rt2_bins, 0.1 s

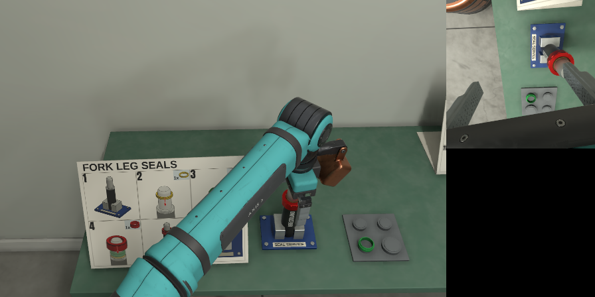R 490 354 279, 0 0 -100, 0 100 0, 110. Base. Camera 245 -181 1041, 12 68 -72, 98 -19 -2

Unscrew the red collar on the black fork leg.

0 130 131 127 128 128 108 0 128 128 128
